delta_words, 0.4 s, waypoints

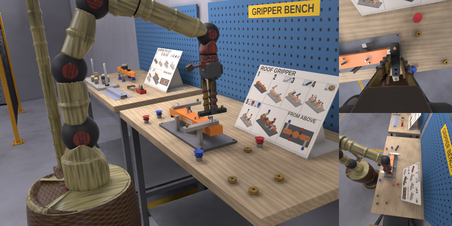R 133 364 1229, 0 100 -1, 32 -1 -95, 27. Base. Camera 521, -2 29 96, 100 8 0

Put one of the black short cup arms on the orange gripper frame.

R left 16 up 3 away 96 tipaway 1 ccw 5 close 12
